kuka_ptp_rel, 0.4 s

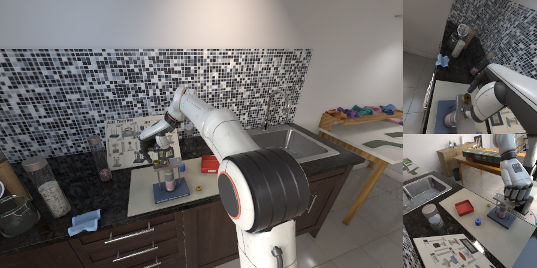R joints -6 14 79 10 82 -90, 632 189 196, 0 0 -100, 41 91 0, 22, tips 21 37 176, 22 97 178, 9 62 100, -14 57 92, -31 55 83. Torso joints 430. Camera 31 136 618, 86 -20 -46, -23 -97 0

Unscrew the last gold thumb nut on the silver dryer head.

PTP_REL {A1 -3.55, A2 -7.31, A3 9.13, A4 -4.57, A5 -17.52, A6 31.86}
GRIP(21.2)
SET_middle({middle_x 0.1, middle_y -0.2, middle_z 2.5})
SET_ring({ring_x 0.1, ring_y 0.2, ring_z 0.9})
SET_little({little_x 0.3, little_y -0.2, little_z 1.1})
